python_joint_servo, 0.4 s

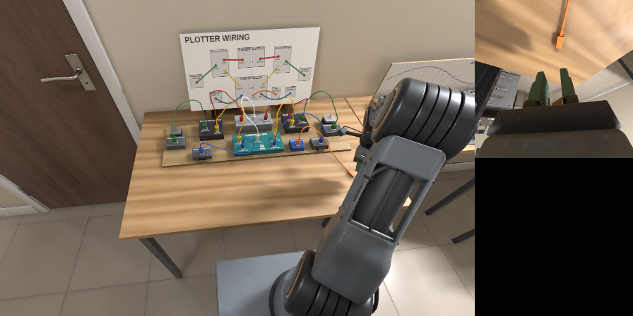R joints 36 34 100 -15 51 113, 409 -305 86, -16 -13 -98, 65 -76 0, 24. Torso joints 471. Base. Head -7 52. Camera 15 158 693, 62 -7 -78, -11 -99 0
arm.servo_j([0.636, 0.588, 1.743, -0.266, 0.881, 1.977])
arm.gripper.move(0.024)
torso.move(0.471)
base.move(0.000, 0.000, 0.000)
head.move(-0.114, 0.899)

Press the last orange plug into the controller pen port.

arm.servo_j([0.619, 0.613, 1.697, -0.253, 0.916, 2.041])
